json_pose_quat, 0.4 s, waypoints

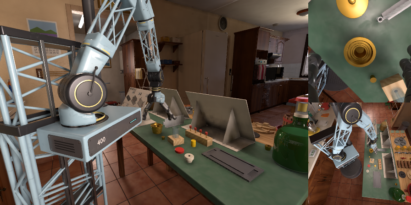R 156 491 910, -2 6 -100, 97 24 0, 150, tips 0 -85 178, 30 94 177, 0 88 179, -30 120 161. Base. Camera 492 -394 1210, -36 91 -21, 93 36 -3
{"arm": {"position": [0.156, 0.491, 0.910], "rotation": [0.024, -0.617, -0.787, -0.017], "gripper": 0.150, "thumb": [0.000, -0.085, 0.178], "index": [0.030, 0.094, 0.177], "middle": [0.000, 0.088, 0.179], "ring": [-0.030, 0.120, 0.161]}, "base": [0.000, 0.000, 0.000]}

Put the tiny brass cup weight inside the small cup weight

{"arm": {"position": [0.157, 0.490, 0.915], "rotation": [0.024, -0.616, -0.787, -0.017], "gripper": 0.152, "thumb": [0.000, -0.089, 0.176], "index": [0.030, 0.087, 0.178], "middle": [0.000, 0.087, 0.178], "ring": [-0.030, 0.125, 0.156]}}
